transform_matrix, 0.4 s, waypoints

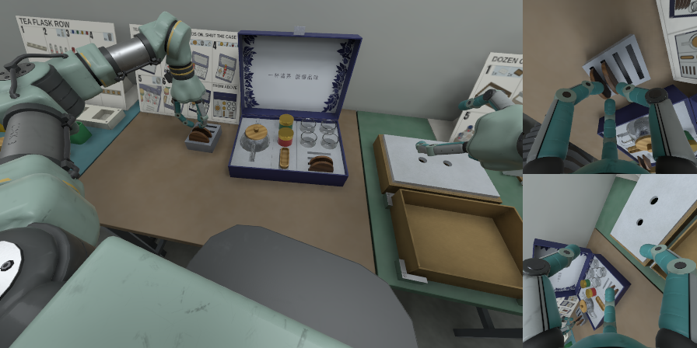R 514 -209 248, 77 13 -63, -62 -8 -78, 95, tips 0 -56 147, 49 28 147, -48 28 147. L 514 418 98, -3 -1 -100, 98 17 -3, 22, tips 0 19 146, 17 -10 147, -17 -9 147. Base. Head 22 52. Camera 95 28 521, 56 23 -79, 37 -93 0
right matrix: 0.151 -0.624 0.767 0.514 -0.988 -0.078 0.132 -0.209 -0.023 -0.778 -0.628 0.248; gripper: 0.095; thumb: 0.000 -0.056 0.147; index: 0.049 0.028 0.147; middle: -0.048 0.028 0.147
left matrix: -0.175 0.984 -0.032 0.514 0.985 0.175 -0.014 0.418 -0.008 -0.034 -0.999 0.098; gripper: 0.022; thumb: 0.000 0.019 0.146; index: 0.017 -0.010 0.147; middle: -0.017 -0.009 0.147
base: 0.000 0.000 0.000
head: 0.380 0.915

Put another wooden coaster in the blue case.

right matrix: 0.151 -0.624 0.767 0.514 -0.988 -0.077 0.132 -0.209 -0.023 -0.778 -0.628 0.248; gripper: 0.096; index: 0.048 0.028 0.147
left matrix: -0.168 0.985 -0.035 0.514 0.986 0.168 -0.008 0.416 -0.002 -0.036 -0.999 0.075; index: 0.017 -0.009 0.147
head: 0.382 0.914
